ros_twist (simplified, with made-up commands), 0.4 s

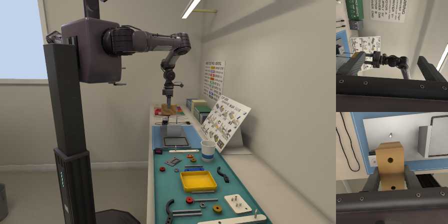R 527 -72 1057, 0 1 -100, -68 -74 -1, 46. L 429 304 1241, 71 -71 0, 0 0 100, 110. Base. Camera -413 -919 1349, 72 65 -26, 67 -74 2

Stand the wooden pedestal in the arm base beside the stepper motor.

right_twist: {linear: {x: 0.024, y: -0.023, z: -0.013}, angular: {x: -0.01, y: 0.01, z: -0.01}}
right_gripper: {position: 0.040}
left_twist: {linear: {x: 0.000, y: 0.001, z: 0.000}, angular: {x: 0.00, y: 0.00, z: 0.00}}
left_gripper: {position: 0.110}
cmd_vel: {linear: {x: 0.000, y: 0.000}, angular: {z: 0.000}}
